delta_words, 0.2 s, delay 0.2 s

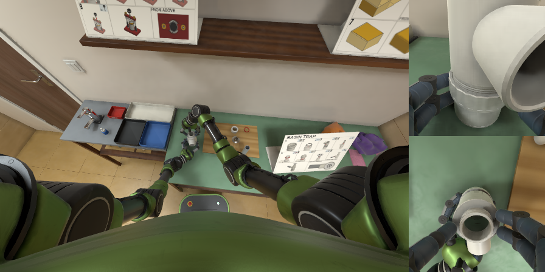R -85 824 444, 1 100 0, 99 -1 10, 46, tips 0 -33 145, 12 30 147, -12 31 147. L -89 937 439, 23 24 94, 97 0 -23, 53, tips 0 37 145, 12 -35 146, -12 -31 146. Base. Camera 1764, 0 89 46, 100 0 0

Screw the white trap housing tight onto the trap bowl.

R left 2 up 1 away 1 ccw 61 close 1t500500501i500500500m500500500 L right 0 close 15t500474494i500521496m500520495 B500500500
